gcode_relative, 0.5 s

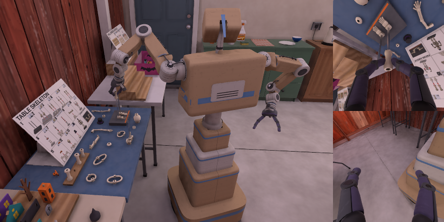R -113 -325 54, -65 56 -51, 74 62 -26, 126, tips 0 -74 146, 0 74 147. L 312 563 219, 40 19 -90, -46 89 -2, 9, tips 0 13 145, 0 -13 146. Base. Camera -1024 586 881, 82 -23 -53, -27 -96 -1

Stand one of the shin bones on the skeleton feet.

T1 G91 G1 X0.1 Y0.0 Z0.0
T2 G91 G1 X-1.9 Y-0.4 Z-60.6 A0.2 B-1.5 C0.0 S0.0
